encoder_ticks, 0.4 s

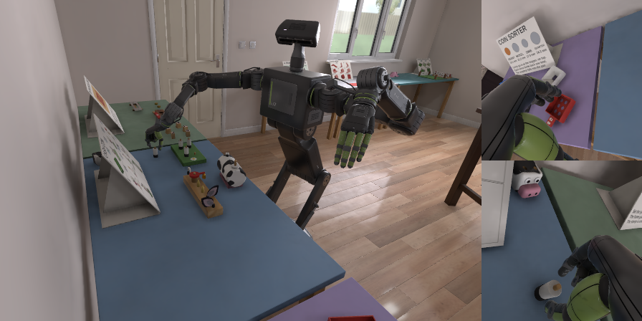R joints 84 46 -101 81 -130 81 -76, 582 -366 55, 0 0 -100, 51 -86 0, 22, tips 15 21 125, 15 72 125, 6 43 74, -10 40 66, -21 39 60. L joints 72 87 -41 101 73 -84 30, 443 520 331, 8 3 -100, -94 -34 -9, 96, tips 15 12 123, 21 -106 124, 4 -106 125, -13 -107 122, -28 -104 102. Torso joints 454. Base. Camera 1120 835 650, -61 -65 -46, -75 66 6
2999,2568,901,2967,572,2964,1184,22,15,21,125,15,72,125,6,43,74,-10,40,66,-21,39,60,2864,3037,1583,3192,2874,1087,2385,96,15,12,123,21,-106,124,4,-106,125,-13,-107,122,-28,-104,102,454,0,0,2048

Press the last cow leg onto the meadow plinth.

2980,2562,896,2956,561,2947,1196,22,15,21,125,15,72,125,6,43,74,-10,40,66,-21,39,59,2864,3037,1583,3192,2874,1088,2385,96,15,12,123,21,-106,124,4,-106,125,-13,-107,122,-28,-104,102,454,0,0,2048
